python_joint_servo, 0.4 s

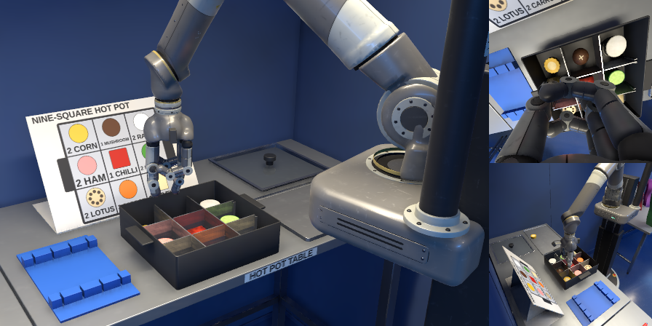R joints -21 43 -20 100 8 47 100, 620 57 155, 0 0 -100, -53 -85 0, 24, tips 0 -35 189, 30 -25 119, 0 13 189, -30 -25 119. Torso joints 925. Base. Camera -329 878 725, 61 -70 -38, -75 -67 3
arm.servo_j([-0.363, 0.755, -0.341, 1.743, 0.148, 0.820, 1.740])
arm.gripper.move(0.024)
arm.move_thumb(0.000, -0.035, 0.189)
arm.move_index(0.030, -0.025, 0.119)
arm.move_middle(0.000, 0.013, 0.189)
arm.move_ring(-0.030, -0.025, 0.119)
torso.move(0.925)
base.move(0.000, 0.000, 0.000)

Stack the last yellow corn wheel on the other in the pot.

arm.servo_j([-0.192, 0.718, -0.333, 1.835, 0.172, 0.752, 1.561])
arm.gripper.move(0.033)
arm.move_thumb(0.000, -0.044, 0.189)
arm.move_index(0.030, -0.025, 0.120)
arm.move_middle(0.000, 0.012, 0.190)
